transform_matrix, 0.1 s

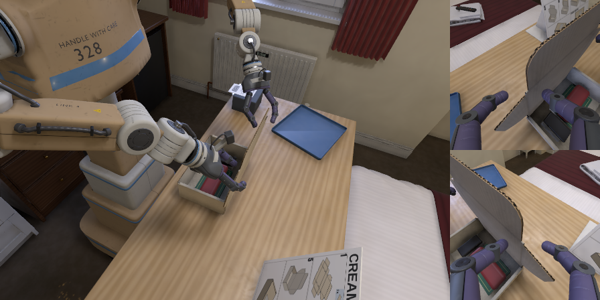R 569 -117 225, 49 51 -71, 69 -73 -4, 49, tips 0 -33 146, 0 32 146. L 562 116 222, 52 -47 -71, -65 -76 4, 49, tips 0 33 146, 0 -33 147. Base. Camera 672 -502 736, -24 64 -73, 91 42 7
right matrix: 0.536 0.686 0.492 0.569 0.466 -0.726 0.506 -0.117 0.705 -0.042 -0.708 0.225; gripper: 0.049; thumb: 0.000 -0.033 0.146; index: 0.000 0.032 0.146
left matrix: 0.560 -0.646 0.519 0.562 -0.440 -0.763 -0.474 0.116 0.702 0.037 -0.711 0.222; gripper: 0.049; thumb: 0.000 0.033 0.146; index: 0.000 -0.033 0.147
base: 0.000 0.000 0.000

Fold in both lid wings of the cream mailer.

right matrix: 0.571 0.640 0.515 0.573 0.424 -0.766 0.483 -0.116 0.703 -0.057 -0.709 0.204; thumb: 0.000 -0.034 0.146; index: 0.000 0.033 0.146
left matrix: 0.593 -0.595 0.543 0.567 -0.389 -0.802 -0.454 0.116 0.705 0.058 -0.707 0.202; index: 0.000 -0.032 0.146
